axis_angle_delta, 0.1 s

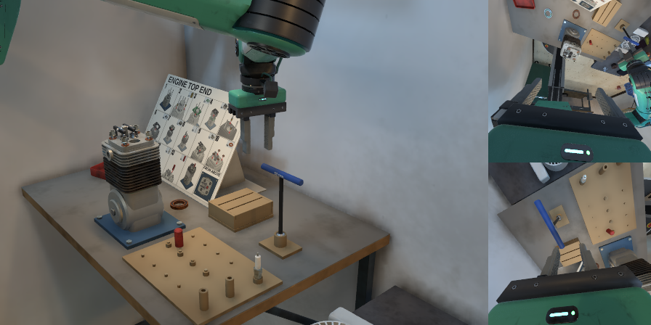R 495 -383 229, 0 0 -100, -88 47 0, 40. L 603 -61 559, -55 -7 -83, -1 -100 9, 110. Base. Camera -348 -987 610, 74 56 -38, 60 -80 -1

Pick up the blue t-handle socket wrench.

right position: 0.8 -3.8 -0.5; rotation: 0.00 0.00 1.00 9.9
left position: 0.0 0.0 0.0
base: 0.0 0.0 0.0
